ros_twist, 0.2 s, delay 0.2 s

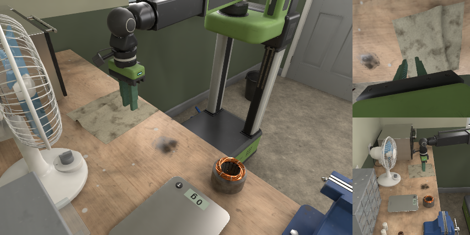R 799 156 65, 0 0 -100, 13 -99 0, 26. Camera 1135 706 498, -56 -56 -61, -72 69 3

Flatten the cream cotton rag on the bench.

twist: {linear: {x: 0.000, y: 0.000, z: -0.101}, angular: {x: 0.00, y: 0.00, z: 0.00}}
gripper: {position: 0.026}
